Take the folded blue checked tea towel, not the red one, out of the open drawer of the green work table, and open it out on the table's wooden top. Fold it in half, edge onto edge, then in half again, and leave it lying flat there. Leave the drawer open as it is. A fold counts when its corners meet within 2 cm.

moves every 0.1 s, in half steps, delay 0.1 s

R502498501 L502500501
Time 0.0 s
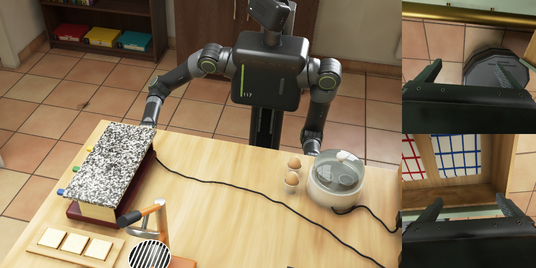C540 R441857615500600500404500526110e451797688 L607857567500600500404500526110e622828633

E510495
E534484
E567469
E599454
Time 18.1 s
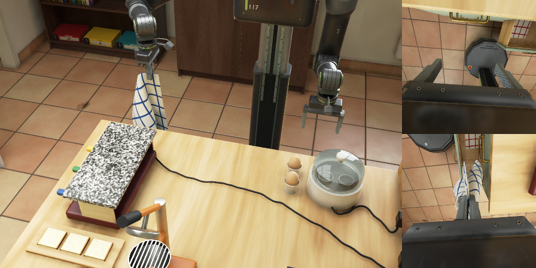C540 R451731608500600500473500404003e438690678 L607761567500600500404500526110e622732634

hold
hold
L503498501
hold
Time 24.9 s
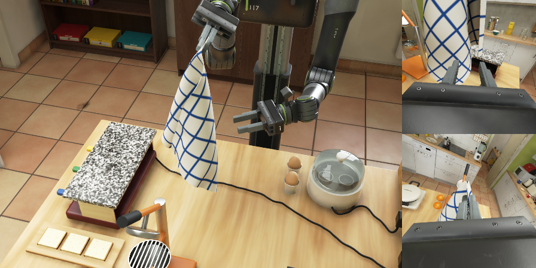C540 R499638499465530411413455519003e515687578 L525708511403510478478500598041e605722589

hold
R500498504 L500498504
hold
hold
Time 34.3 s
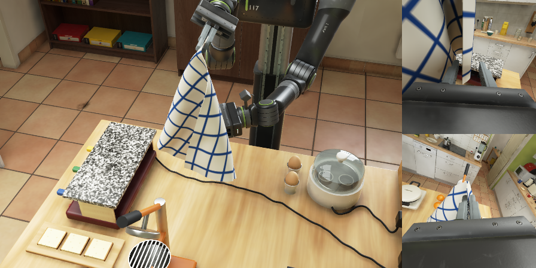C540 R499638499465530411413455519003e515687578 L494709512402509485485500599041e585712584

hold
hold
L501496504
hold
hold
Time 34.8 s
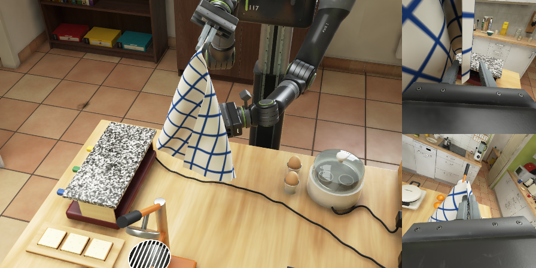C540 R499638499465530411413455519003e515687578 L494709512402510485485500599041e585712584

hold
L501498504500500500460
hold
hold
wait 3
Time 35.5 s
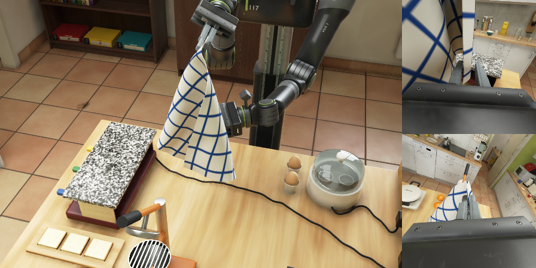C540 R499638499465530411413455519003e515687578 L494709512402510485485500599009e585712584

hold
hold
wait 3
R496500501499502496500 L507494497497496497500
R492500501496502489500 L513492490493494494500
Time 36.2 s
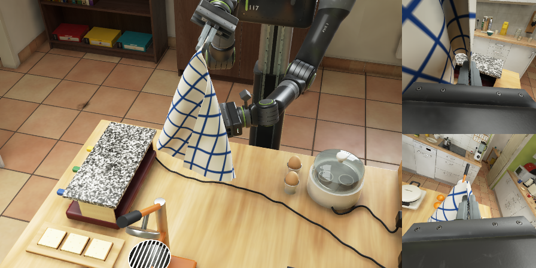C540 R499638499465530411412455519003e515687578 L494709512402510485485500599002e585712584

R487502501494504481500 L521488483489490494500
R482506498493506473500 L528484474486486491500
R478506498492508469500 L535482469484482487500
R478506498491508467500 L536480466481482486500
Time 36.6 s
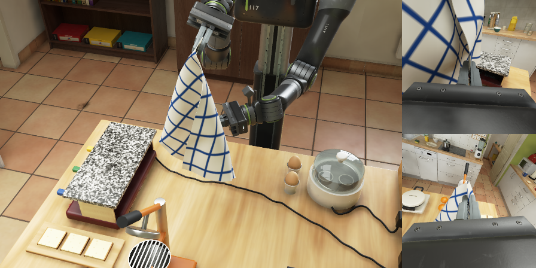C540 R495639498467532411407472524003e509687578 L500707507404515475477510597002e587713584

R478506498491508467500 L536480466481482486500
R478506498491506467500 L536480466482482488500
R478506498491506467500 L536480466482482488500
R477506496493508466500 L537480468482482488500
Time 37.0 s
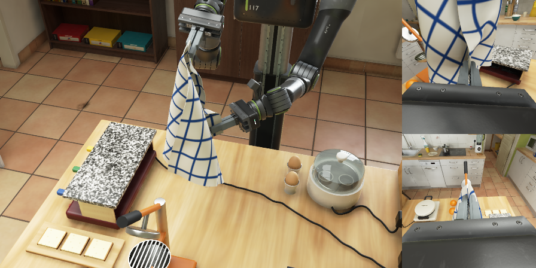C540 R490641497471534411405498530003e500687579 L508703499410520460466526590002e589714583

R477506496493508466500 L539478467481480486500
R478506498491508467500 L538478466481482486500
R479508496492508469500 L532474466483484483500
R481510490492510469500 L528472467484486481500
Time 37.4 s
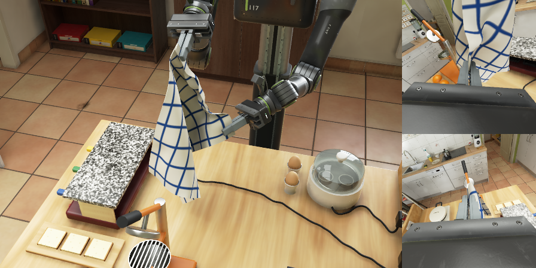C540 R485643496474536410410524536003e493687580 L515699491419523446458542581002e590713581

R483512485492512469500 L524468469485490478500
R487516484492514469500 L520464470486492475500
R487516484492514469500 L520462470487492473500
R485514484490514470500 L520462470487492473500
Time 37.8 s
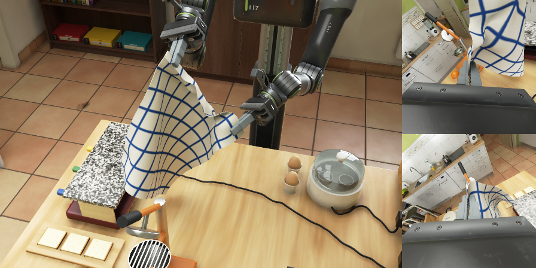C540 R481646492474537411422546542003e490687580 L520692483428530437461557572002e590709575

R484514483490514470500 L519460471488492475500
R486514482492512469500 L519460471488492475500
R487514484492512469500 L519462471487492473500
R487514484492514469500 L519462471487492473500
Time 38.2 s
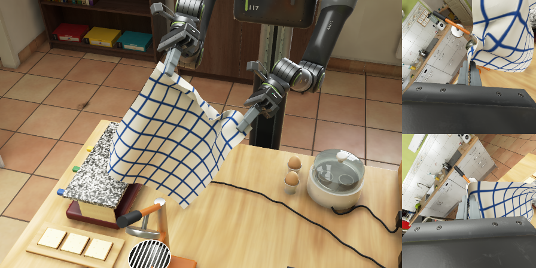C540 R477650487475538411440566545003e488687581 L524683476439537430470571564002e588702567

R485516484492514469500 L520460470487492473500
R485514484492514469500 L520460470487492473500
R486514482492514469500 L520460470485492474500
R486514482492512469500 L520460470485494474500
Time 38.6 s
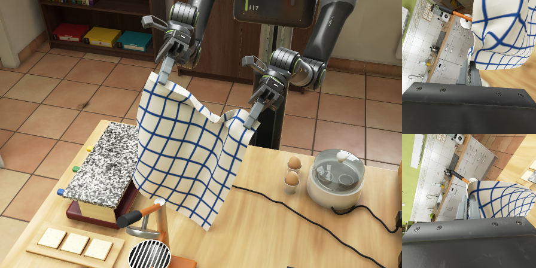C540 R473654483474539412463581546003e486686581 L528675469452542423483582555002e586694561

R487516484492512469500 L520460470487494473500
R487516484492514469500 L520458470487492473500
R487514484492514469500 L521458472487492473500
R487514484493512471500 L519460473488492475500
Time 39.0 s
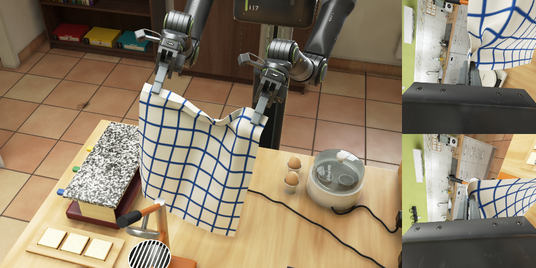C540 R470658478475540412489589544003e484685581 L532667461465543417498589546002e585686556

R486514480493510473500 L516466470487494479500
R488516475494510479500 L513476467489494483500
R489516468495506487500 L506492461493496488500
R489516461496502495500 L498506458496500495500
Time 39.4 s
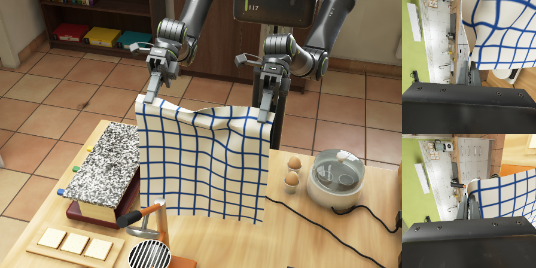C540 R466662472475540412509591540003e484682580 L534661454475540412510591539002e584678552

R488516459 L496514457496500500500
R490518459498500501500 L494516457
R493516460 L495516459496500501500
R492514464496500501500 L494514464
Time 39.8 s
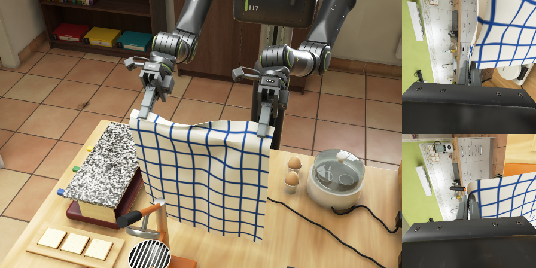C540 R463666462476539411510592538003e484676576 L533664443476539411511592537002e584671548

R494508474 L497510475
R499504486 L499504487498500501500
R501500497 L503502497
hold
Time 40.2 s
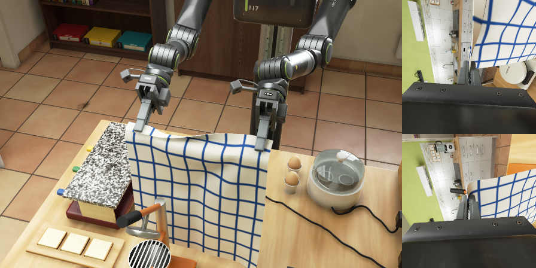C540 R462669456475538411510593537003e485672575 L531667437476538411510593536002e583665547

hold
hold
hold
hold
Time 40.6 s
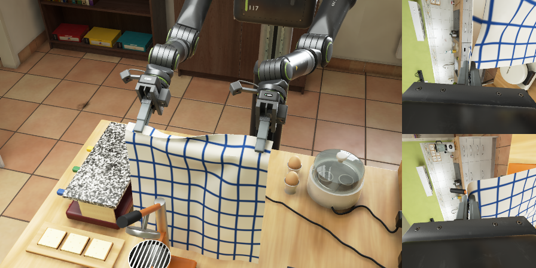C540 R462669456475538411509593537003e485672575 L532667437476537410510593536002e583665547

R504496505 L505496507
L506496509
L506498509
R504498505
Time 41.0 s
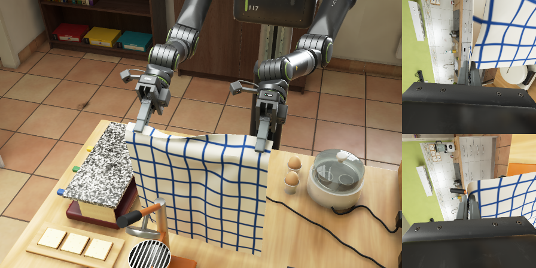C540 R462668456475538411509593537003e485672575 L532667437476537410510593536002e583666547

hold
hold
hold
hold
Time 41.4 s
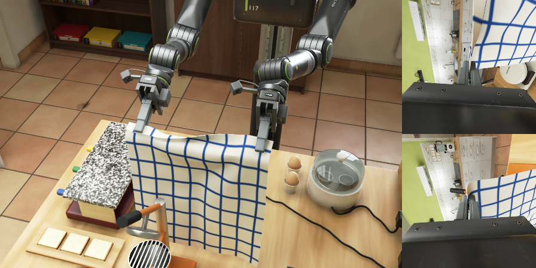C540 R462668456475538411509593537003e485673575 L532667437476537410510593536002e583666547

hold
hold
hold
hold
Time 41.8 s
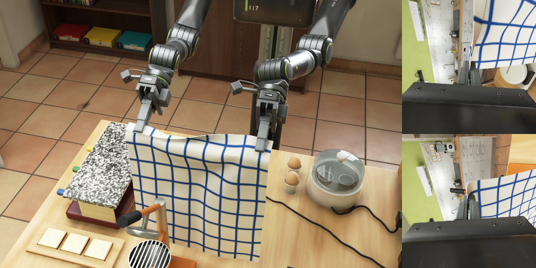C540 R462668456475538411509593537003e485673575 L532667437476537410510593536002e583666547

hold
hold
hold
hold
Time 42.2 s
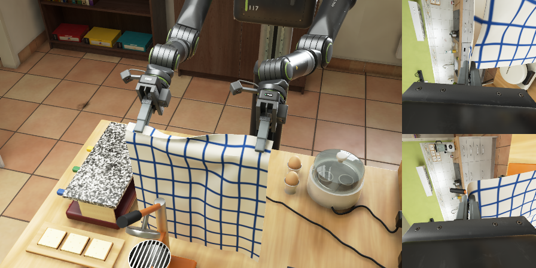C540 R462668456475538411509593537003e485673575 L532667437476538411510593536002e583666547

hold
hold
hold
hold
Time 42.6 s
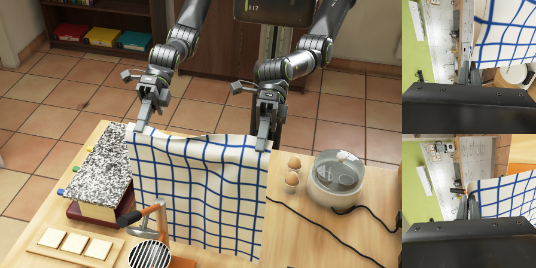C540 R462668456475538411509593537003e485673575 L532667437476537410510593536002e583666547

hold
hold
hold
hold
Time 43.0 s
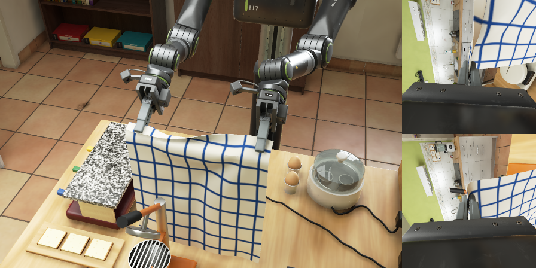C540 R462668456475538411509593537003e485673575 L532667437476537410510593536002e583666547

hold
hold
hold
R500506504497500499500 L501506504498502501500
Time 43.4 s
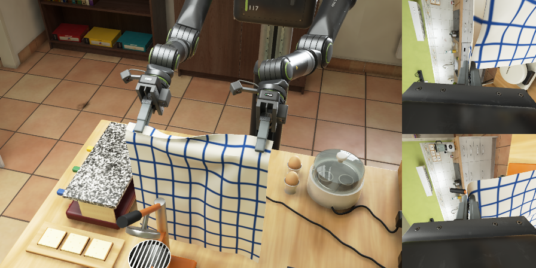C540 R462668456475538411509593537003e485673575 L532667437476537410510593536002e583666547

R497516503496500500500 L497516503494502502500
R493532505494502500500 L494532507494500502500
R492542512494502500500 L493544514494500502500
R497550529498500501500 L497550529502500499500
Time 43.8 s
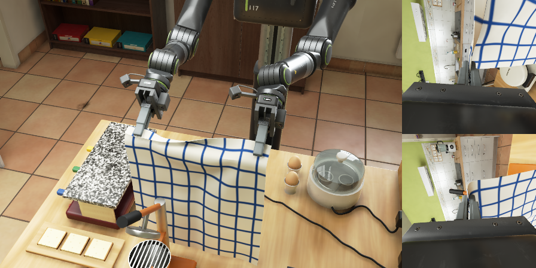C540 R461674456475535410510594534003e485678577 L530672437475535410509594534002e583670549

R503550546504500499500 L503550546509500496500
R510550556509500496500 L510550558514500497500
R516552562512500497500 L515552565518502497500
R519556564512500497500 L519556564520502496500
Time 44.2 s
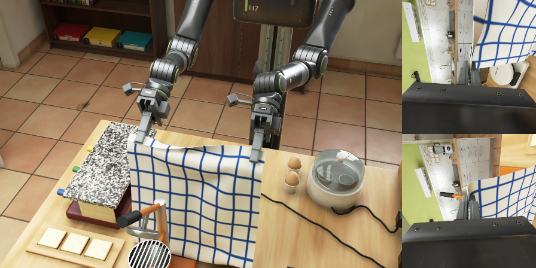C540 R461686466475539411511592537003e485691585 L531684447475542413511591541002e584684555

R518560562511500496500 L521562563521502498500
R517562560511500496500 L518566562521504498500
R517562560512500497500 L518564562523504497500
R518562562510500498500 L518564562523504499500
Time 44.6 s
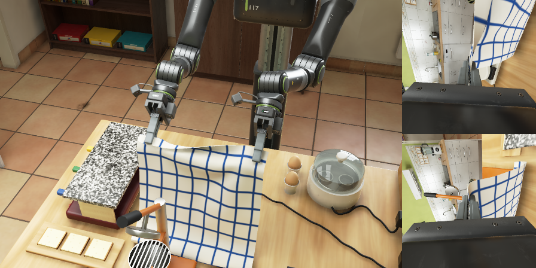C540 R465699480476547415513588545003e487704595 L534698460474555421513583554002e586696563

R518562562510500498500 L519564564522504500500
R518562562512500497500 L521564563522502500500
R520560561511500496500 L519562564523502499500
R520562561509500496500 L519562564523504497500
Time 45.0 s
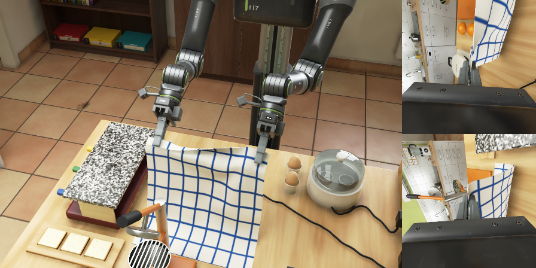C540 R468712491477553418514585551003e489712603 L538710472473566430515575565002e587703569

R518562562510500498500 L519564564521504498500
R518562562510500498500 L519564564520504501500
R517562560510500498500 L521562563520504503500
R517560560510500498500 L520562561519504505500
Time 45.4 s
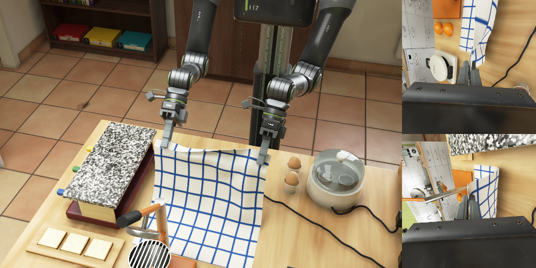C540 R472727506479560423516580558003e496722618 L542726488471578444517562577002e590712580

R517560560511502496500 L517564560518504508500
R517562558511502496500 L518564562516506509500
R517560558510500498500 L520562561515506511500
R517560558510500498500 L520562561515506511500
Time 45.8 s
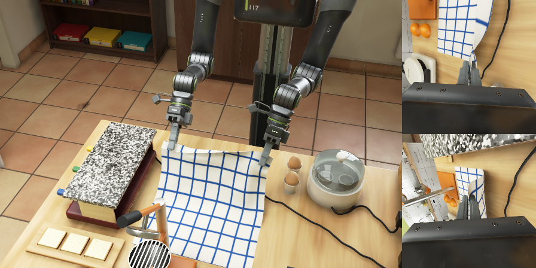C540 R476741519480566428519575564003e501727629 L545741501464582456517552583002e594720591

R517560558510500498500 L520562561515506511500
R515560559510500498500 L519560559515506511500
R514558557510500498500 L520558556514504509500
R514552551510502498500 L518552551510504509500
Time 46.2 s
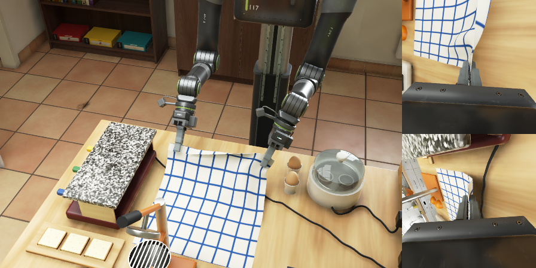C540 R479754531482572433520570569003e506730640 L549754514456583467516544588002e599725601

R511544545508502499500 L518544545506504510500
R507536540 L517536538502502510500
R507530534504500500500 L515530533499502509500
R506526530 L512526530497502510500
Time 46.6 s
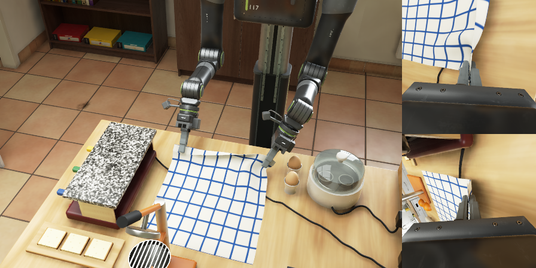C540 R482764541483575436521566572003e510731647 L551764523449581471515542590002e603728610

R502524527503502501500 L512522525497500508500
R503518523503502501500 L512516519498500505500
R500512515 L509508512500500504500
R497506508 L509504505
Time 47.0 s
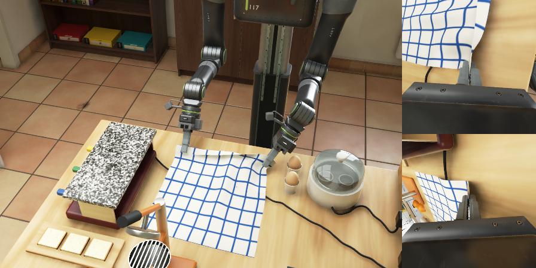C540 R484768546484576437521565573003e512732651 L553769529445578470513544589002e605729615

hold
hold
hold
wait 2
R493488494 L503484490499500496500
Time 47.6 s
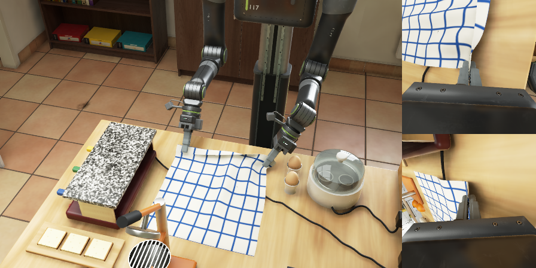C540 R484769546484576437521565573003e513732651 L553769529445578470513543589002e606730615

R491474482501502502500 L500468478500500494500
R486452465497500503500 L495448461502498488500
R482432449493500505500 L491430445499498486500
R479420442493502503500 L487418436491496488500
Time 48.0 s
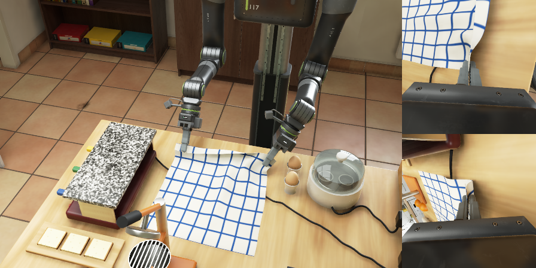C540 R482761540483575436520566572003e509731644 L551762523450581470515542589002e602727606

R477414438491502504500 L487412434482494492500
R479410437489500504500 L485408435482492488500
R481410436487500505500 L484406433484492481500
R479410437489502504500 L483408431481492480500
